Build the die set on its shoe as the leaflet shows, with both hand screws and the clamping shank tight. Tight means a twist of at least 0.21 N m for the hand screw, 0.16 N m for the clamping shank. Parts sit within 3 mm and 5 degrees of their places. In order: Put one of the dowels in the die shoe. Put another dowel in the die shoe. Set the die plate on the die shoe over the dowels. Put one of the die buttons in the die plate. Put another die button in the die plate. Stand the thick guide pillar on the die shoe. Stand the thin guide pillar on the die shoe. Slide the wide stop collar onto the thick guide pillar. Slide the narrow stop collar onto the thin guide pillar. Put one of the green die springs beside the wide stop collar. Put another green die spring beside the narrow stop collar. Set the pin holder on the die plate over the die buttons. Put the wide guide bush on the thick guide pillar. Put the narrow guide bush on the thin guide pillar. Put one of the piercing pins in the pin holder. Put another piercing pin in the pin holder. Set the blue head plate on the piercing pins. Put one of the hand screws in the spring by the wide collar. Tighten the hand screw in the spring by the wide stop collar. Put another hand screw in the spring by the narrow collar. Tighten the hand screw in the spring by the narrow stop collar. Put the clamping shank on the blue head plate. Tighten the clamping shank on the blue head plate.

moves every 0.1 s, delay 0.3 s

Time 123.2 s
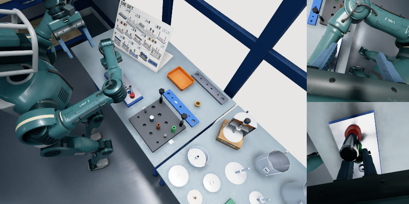C562 R438725420500600500581500559019e457661348 L427634373532585459421500438082e393627458

hold
R500500500
hold
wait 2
R500500500500500500514
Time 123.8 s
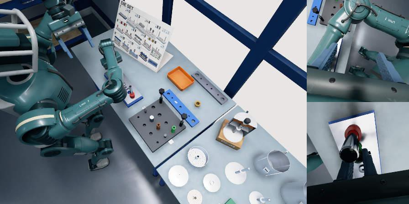C562 R438725420500600500581500559019e457661348 L427634373532585459421500438082e393627458

hold
hold
hold
hold
hold
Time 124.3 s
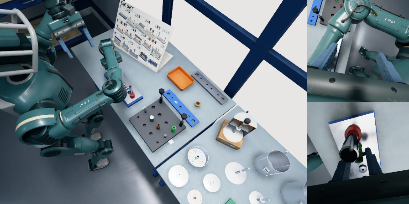C562 R438725420500600500581500559033e457661348 L427634373532585459421500438082e393627458

R500495500
R500489500500500500505
R501481499
R503475496500502501500
R512472488500509500500
R521472478500516500500
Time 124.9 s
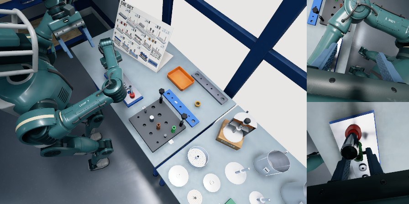C562 R438723420500600500581500559033e457660348 L427634373532585459421500438082e393627458

R531474467500524500500
R537477460500529500500
R540482457500530500500
R541486456499529501500
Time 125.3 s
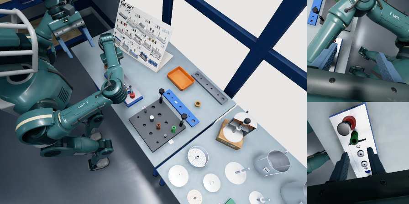C562 R443712415500600501588500548038e459654341 L427634373532585459421500438082e393627458

R543489455499527501500
R543492455499526500500
R543495454500525500500
R543498454500524500500e500499459
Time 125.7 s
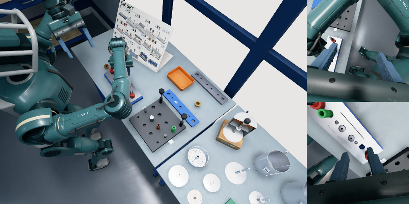C562 R460704397500600501600500507038e465650322 L427634373532585459421500438082e393627458

R543500454499523500500
R542502455499523500500
R543505455499523500500
R543508455500523500500
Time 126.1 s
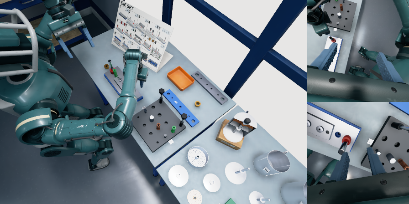C562 R478701377500600501595501470038e466650303 L427634373532585459421500438082e393627458

R542510455500524499500
R542512456500524499500
R542515456500524500500
R541518457499524500500e498508490
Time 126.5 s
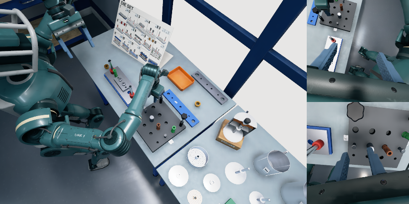C562 R499704355499600501576501435038e465653287 L427634373532585459421500438082e393627458

R536520462499521500500e499506495
R530521469500516500500
R519519480500510499500
R510514490500505499500
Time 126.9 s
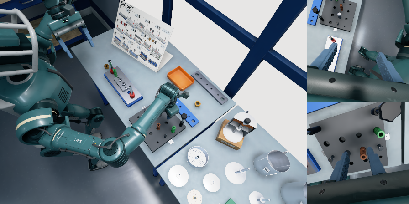C562 R514709339500600500552500415038e464656283 L427634373532585459421500438082e393627458

R504508496
hold
hold
hold
